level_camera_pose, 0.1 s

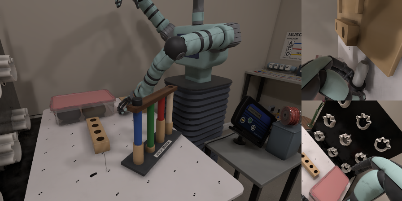R -107 -128 910, 0 100 0, -85 0 -52, 81, tips 13 -10 103, 18 89 104, 3 89 105. L -166 408 877, -58 76 -31, 47 0 -88, 28, tips 13 -18 105, 18 -59 106, 4 -59 106. Base. Camera 429, 0 36 93, 100 -1 0
R473468477500600500415500448081t500500500i500500500m500500500 L458602469442576469547500412028t500500500i500500500m500500500 B500500500

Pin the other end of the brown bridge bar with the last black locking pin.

L459602469442576469547500412012t501488497i499508498m500504499
